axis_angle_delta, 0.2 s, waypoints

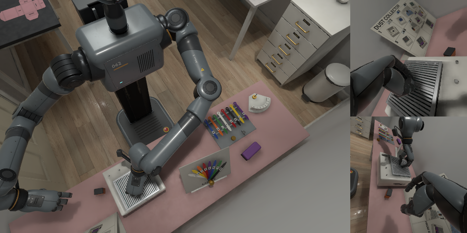R 390 -485 223, 0 0 -100, 64 76 0, 23, tips 17 19 124, 26 73 125, 6 44 75, -13 40 67. L 491 -242 120, -1 -2 -100, -72 70 0, 9, tips 17 -31 123, 24 -57 125, 6 -55 124, -14 -42 57. Base. Camera 612 -144 1043, -31 23 -92, 54 84 3

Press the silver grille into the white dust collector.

right position: 0.0 0.0 0.0; gripper: 2.3; thumb: 0.0 0.0 0.0; index: 0.0 0.0 0.0; middle: 0.0 0.0 0.0; ring: 0.0 0.0 0.0
left position: -0.1 0.0 -0.4; rotation: -0.53 -0.54 -0.66 0.1; gripper: 0.0; thumb: 0.2 -2.1 -0.7; index: -0.1 1.2 -0.5; middle: 0.0 0.9 -0.4; ring: 0.0 0.0 -0.1
base: 0.0 0.0 0.0
